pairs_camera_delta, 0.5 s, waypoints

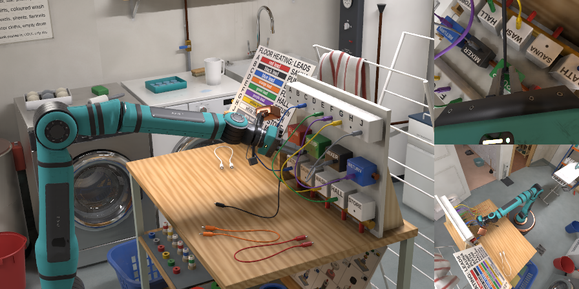R 261 23 1918, 94 33 6, -23 51 83, 13. Camera 932, -4 -93 -37

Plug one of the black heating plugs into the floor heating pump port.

position x=+17 y=-7 z=+8 grip=-13
